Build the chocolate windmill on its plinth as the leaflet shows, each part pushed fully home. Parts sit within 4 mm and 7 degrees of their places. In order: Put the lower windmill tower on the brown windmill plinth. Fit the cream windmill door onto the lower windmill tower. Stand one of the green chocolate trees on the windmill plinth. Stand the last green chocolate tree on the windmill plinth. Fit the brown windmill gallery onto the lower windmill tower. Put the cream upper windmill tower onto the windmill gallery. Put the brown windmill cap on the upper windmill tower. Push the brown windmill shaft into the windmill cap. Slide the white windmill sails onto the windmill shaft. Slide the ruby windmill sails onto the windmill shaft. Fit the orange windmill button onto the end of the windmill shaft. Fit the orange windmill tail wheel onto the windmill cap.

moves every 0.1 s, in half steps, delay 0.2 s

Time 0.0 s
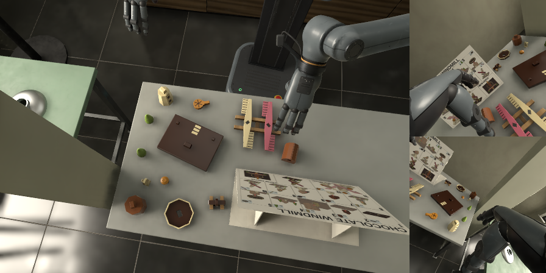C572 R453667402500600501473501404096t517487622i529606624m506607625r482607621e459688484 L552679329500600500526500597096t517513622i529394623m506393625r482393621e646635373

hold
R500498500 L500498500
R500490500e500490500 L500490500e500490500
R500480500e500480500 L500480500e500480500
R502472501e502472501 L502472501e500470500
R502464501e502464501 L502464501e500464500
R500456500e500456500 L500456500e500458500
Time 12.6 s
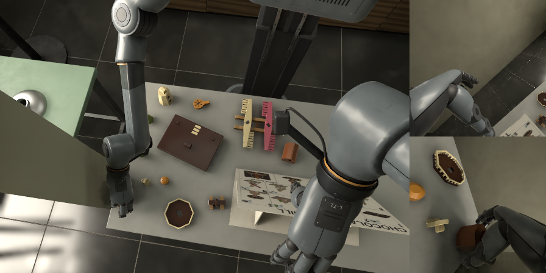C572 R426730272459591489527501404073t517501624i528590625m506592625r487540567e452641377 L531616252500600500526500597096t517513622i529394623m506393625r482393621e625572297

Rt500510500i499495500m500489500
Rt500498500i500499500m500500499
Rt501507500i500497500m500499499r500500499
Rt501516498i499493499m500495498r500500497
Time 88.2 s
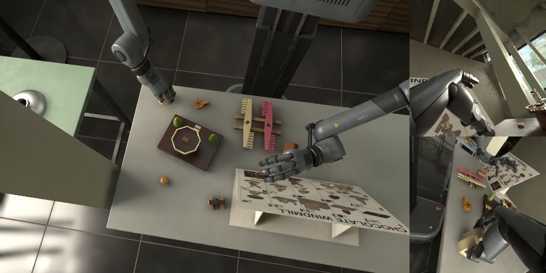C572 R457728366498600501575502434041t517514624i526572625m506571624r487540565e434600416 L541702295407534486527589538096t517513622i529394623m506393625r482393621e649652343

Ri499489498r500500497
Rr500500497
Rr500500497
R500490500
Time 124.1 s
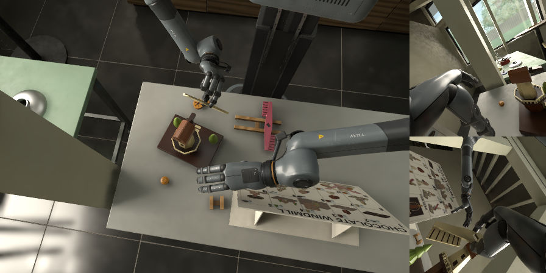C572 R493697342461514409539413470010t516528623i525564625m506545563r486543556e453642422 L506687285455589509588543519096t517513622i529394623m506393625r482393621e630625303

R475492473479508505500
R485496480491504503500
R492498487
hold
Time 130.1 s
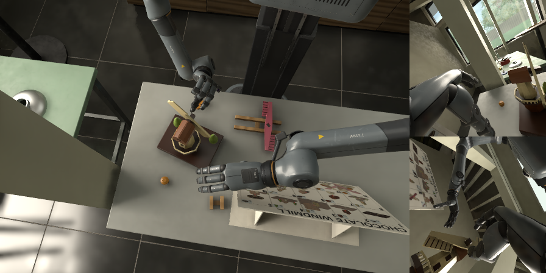C572 R489695339458495409545412484025t517518623i526575625m506544575r487540566e457647418 L506687285455589509588543519096t517513622i529394623m506393625r482393621e630625303

R544508496548470501500i500501500
R551510493557464502500
R559512492564458502500
R563512489567456502500
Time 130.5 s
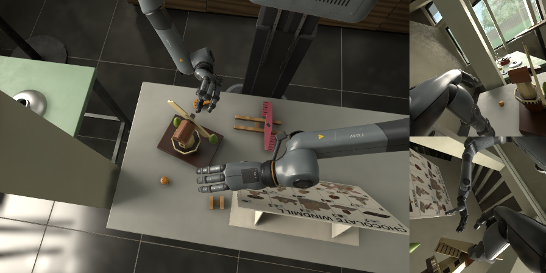C572 R499698338477526406552422465027t517516623i526576625m506544575r487540566e447636418 L506687285455589509588543519096t517513622i529394623m506393625r482393621e630625303

R570514489568458503500
R577516489570460504500
R588520492572464505500
R593520495568466507500
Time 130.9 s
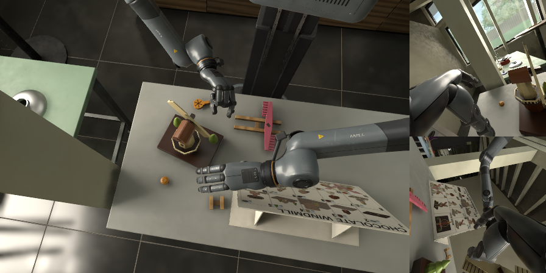C572 R515703336501569428567446449027t517516623i526576625m506544575r487540566e438624412 L506687285455589509588543519096t517513622i529394623m506393625r482393621e630625303

R579512498552474506500
R563506497535480502500e511532466
R551508496526484501500e498512421
R543514493525488505500e495502400
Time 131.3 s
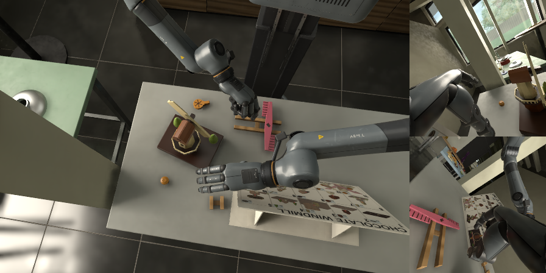C572 R532708337509592461579470447027t517516623i526576625m506544575r487540566e440630407 L506687285455589509588543519096t517513622i529394623m506393625r482393621e630625303

R548520494529488507500e504502387
R565530493535482509500e523502351
R571540495538480511500
R555542496531484511500
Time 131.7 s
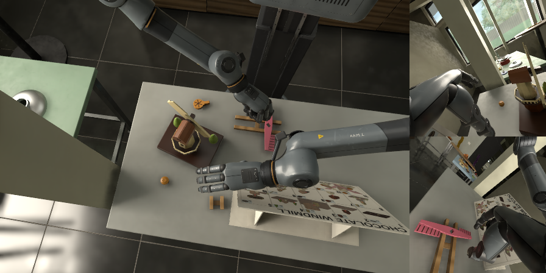C572 R544713336507598483586485452027t517516623i526576625m506544575r487540566e442631381 L505687285455589509588543519096t517513622i529394623m506393625r482393621e630625303

R537536496519488508500
R517526500509494504500
R504516501
R499508502
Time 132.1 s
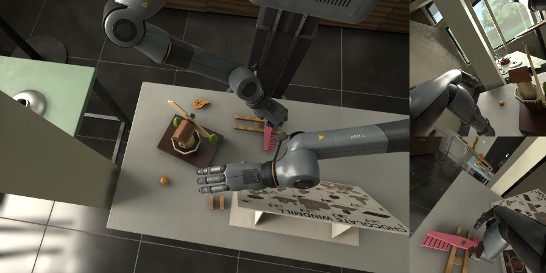C572 R553721336502600499591498459027t517516623i526576625m506544575r487540566e451631361 L506687285454589509588543519096t517513622i529394623m506393625r482393621e630625303

hold
hold
hold
hold
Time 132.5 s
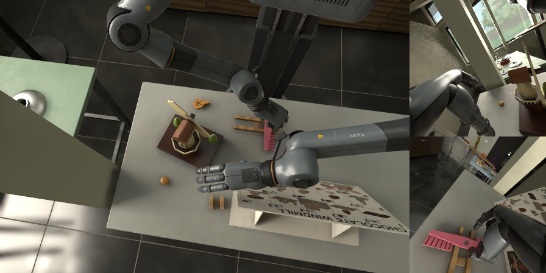C572 R552722336502600500591498459027t517516623i526576625m506544575r487540566e452631361 L506687285455589509588543519096t517513622i529394623m506393625r482393621e630625303

R500516500
R502534501501500498500
R502542501
R499542502
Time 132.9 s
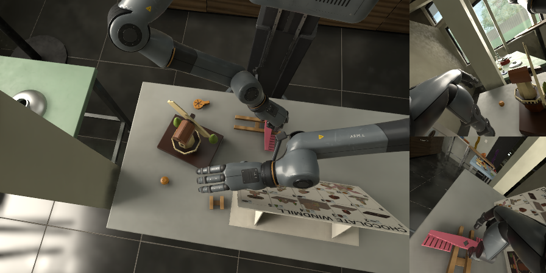C572 R552725336502600500591498458027t517516623i526576625m506544575r487540566e453634362 L506687285455589509588543519096t517513622i529394623m506393625r482393621e630625303

R500532500
R500520500
hold
hold
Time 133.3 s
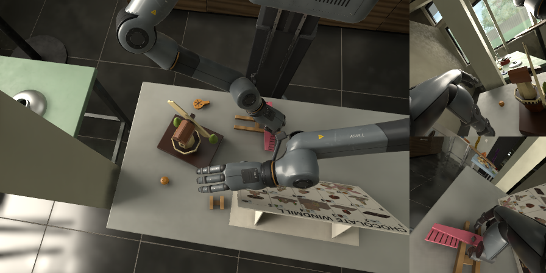C572 R553732336502600500591498459027t517516623i526576625m506544575r487540566e455638364 L506687285455589509588543519096t517513622i529394623m506393625r482393621e630625303

R500500500
hold
Rt500503500i500496500
Rt500509500i499491499
Rt500512500i499487499
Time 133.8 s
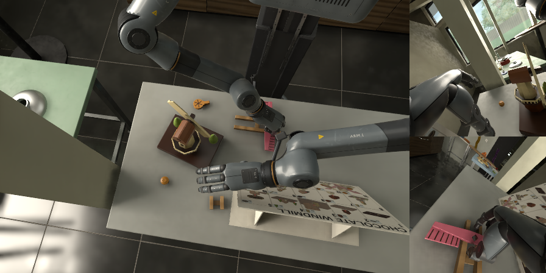C572 R553733336502600500591498459025t517518623i526574625m506544575r487540566e455639365 L506687285455589509588543519096t517513622i529394623m506393625r482393621e630625303

Rt500511500i499488500
Rt500510500i499490500
Rt501501499i500498499
Rt501509497i499491496m500500497r500500498
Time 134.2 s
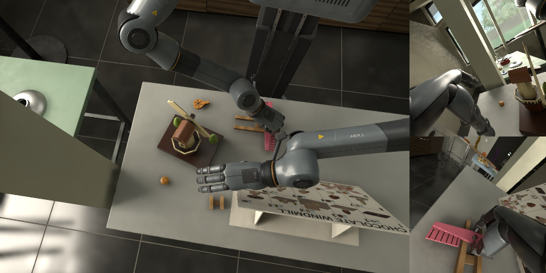C572 R553733336503600500591498459011t516526624i525564626m506544575r487540566e455639365 L506687285455589509588543519096t517513622i529394623m506393625r482393621e630625303

Rt503517494i499484492r500500497
Rt503519494i499482493m500500497
Rt503520494i498481493m500500497r500500497
R500500500m500500497r500500497
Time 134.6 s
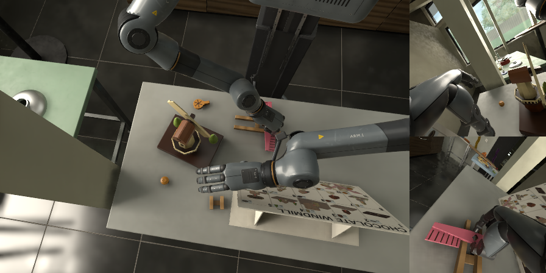C572 R553733336502600500591498458010t516527623i525563624m506544572r487540564e455639365 L506687285455589509588543519096t517513622i529394623m506393625r482393621e630625303

Rm500500497r500500497
Rt505520495m500500497r500500497
R500496500
R498482499498500499500m500500497r500501497
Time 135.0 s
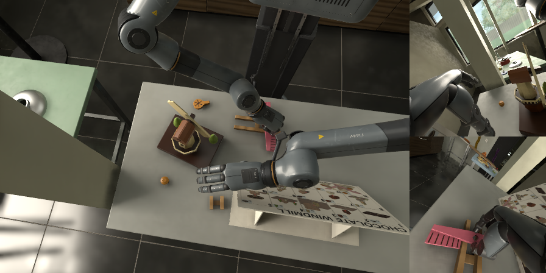C572 R553733336502600500591498459010t514528623i525563624m506544568r487540560e455639365 L506687285455589509588543519096t517513622i529394623m506393625r482393621e630625303

R491468499494498498500
R477460494486494495500m500500497
R461456490477490494500m500501498r500501499
R439456490465484498500
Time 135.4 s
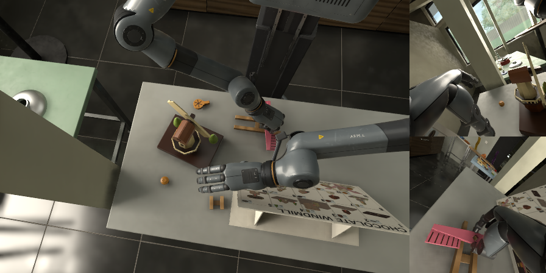C572 R550727335504600495592494461010t515528623i525563624m506544565r487541557e451636367 L506687285454589509588543519096t517513622i529394623m506393625r482393621e630625303

R425458493457482507500
R417458502450484520500
R416460511450486531500e464460585
R417460519449490543500e471454567
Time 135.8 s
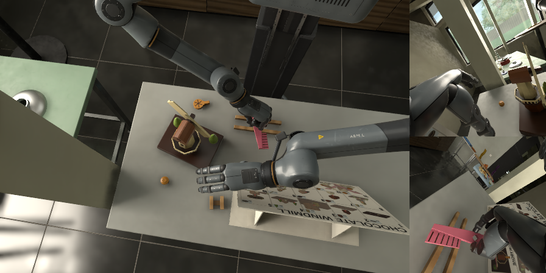C572 R535717333501594465596489475010t515528623i525563624m506545564r487542557e441629385 L506687285455589509588543519096t517513622i529394623m506393625r482393621e630625303

R417460523449494550500t506520494r500501500e476454561
R416460525448496552500e484458556
R416460525447496553500
R416462525450496553500
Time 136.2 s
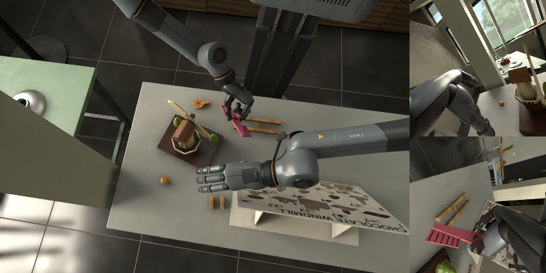C572 R513707336473565429596518480010t516528623i525563624m506545564r486543557e435619399 L506687285455589509588543519096t517513622i529394623m506393625r482393621e630625303

R418464522451496551500
R425468514457496546500
R436476505464498539500
R451484494475498526500
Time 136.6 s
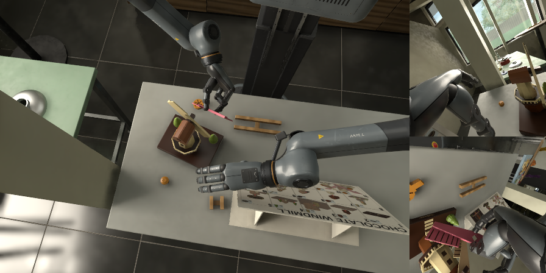C572 R497699339460529413587541473010t516528623i525563624m506545564r486543557e434612407 L506687285455589509588543519096t517513622i529394623m506393625r482393621e630625303

R464490485484500516500
R478496485492500509500
R491500489
R497500493
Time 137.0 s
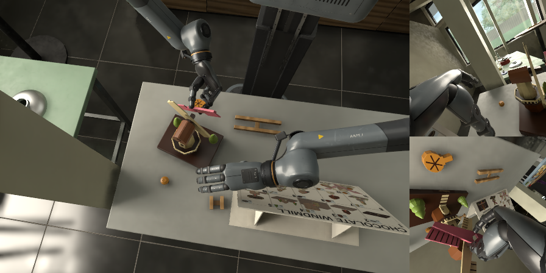C572 R489696337458511410581549468010t516528623i525563624m506545564r486543557e434611408 L506687285455589509588543519096t517513622i529394623m506393625r482393621e630625303

hold
hold
R500500500
R501500498494500501500
R499500497491500503500
